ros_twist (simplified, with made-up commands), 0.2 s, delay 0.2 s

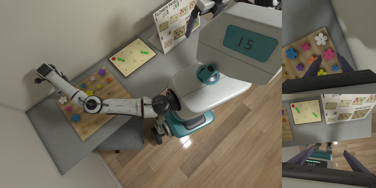R 290 -93 373, 0 0 -100, 0 -100 0, 128. L 443 673 54, 0 -1 -100, 100 -3 0, 64. Base. Camera -86 390 930, 33 -13 -94, -43 -90 -2

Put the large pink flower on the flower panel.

right_twist: {linear: {x: 0.000, y: 0.000, z: 0.000}, angular: {x: 0.00, y: 0.00, z: 0.00}}
right_gripper: {position: 0.128}
left_twist: {linear: {x: -0.003, y: 0.000, z: 0.000}, angular: {x: 0.00, y: 0.00, z: 0.00}}
left_gripper: {position: 0.064}
cmd_vel: {linear: {x: 0.000, y: 0.000}, angular: {z: 0.00}}
